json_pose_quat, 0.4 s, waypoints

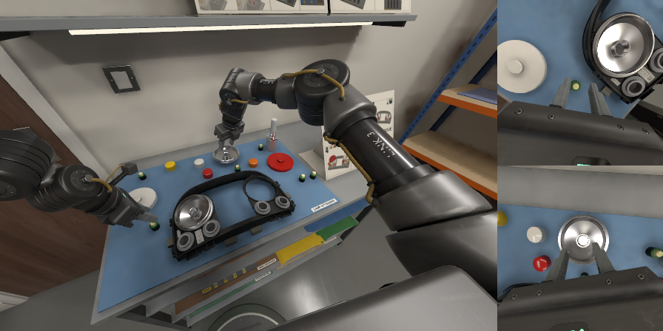R 722 -71 98, 29 17 -94, 48 -88 -1, 45. L 451 199 86, 22 -29 -93, -79 -62 0, 34. Base. Head -14 43. Camera 131 -20 520, 71 -18 -68, -25 -97 0
{"right": {"position": [0.722, -0.071, 0.098], "rotation": [0.049, -0.954, -0.243, -0.166], "gripper": 0.045}, "left": {"position": [0.451, 0.199, 0.086], "rotation": [0.082, 0.883, -0.430, 0.167], "gripper": 0.034}, "base": [0.000, 0.000, 0.000], "head": [-0.249, 0.750]}

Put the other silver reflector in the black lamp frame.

{"right": {"position": [0.741, -0.067, 0.073], "rotation": [0.038, -0.961, -0.215, -0.169]}, "left": {"position": [0.452, 0.206, 0.071], "rotation": [0.073, 0.893, -0.416, 0.158]}, "head": [-0.250, 0.748]}
